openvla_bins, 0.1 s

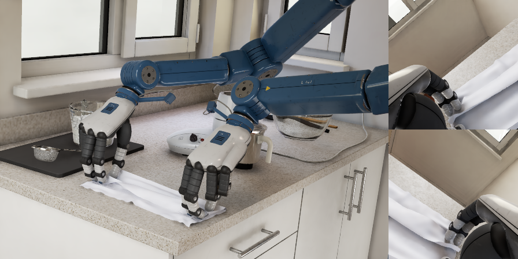R -225 112 1580, -10 97 22, -59 12 -80, 33, tips 22 39 176, 33 93 178, 9 94 178, -14 57 93, -30 55 84. L 21 176 1409, -8 97 24, 63 -14 77, 29, tips 22 -44 175, 33 -95 177, 9 -93 177, -14 -57 91, -30 -56 82. Camera 532, 8 -97 -24

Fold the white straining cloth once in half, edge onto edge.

128 128 128 128 128 128 71 128 128 128 128 128 128 128 128 128 128 128 128 128 128 128 128 128 128 128 128 128 67 128 133 129 128 126 129 128 126 129 128 128 130 128 128 130
